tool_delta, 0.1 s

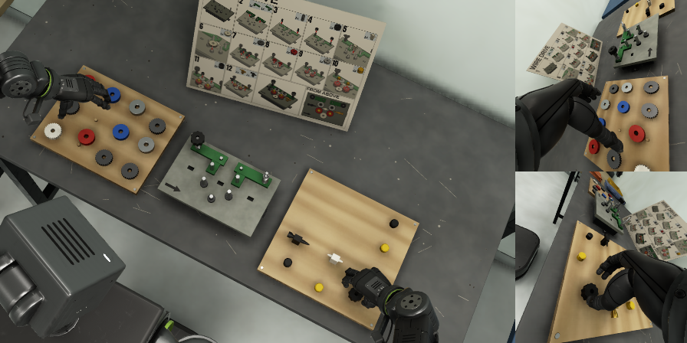R 322 1348 242, -2 100 2, -61 -2 80, 40, tips 13 13 104, 20 66 105, 5 65 105, -8 34 55, -18 33 50. L -281 1252 614, 0 100 0, -95 0 -30, 81, tips 13 10 103, 18 -89 104, 3 -90 105, -11 -90 102, -24 -88 86. Base. Camera 1396, 7 93 36, 100 -8 0

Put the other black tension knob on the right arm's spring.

R496501511500500500501t500499500i500500500m500500500r500500500l501500499 L500500500t500500500i500500500m500500500l500500500 B500500500
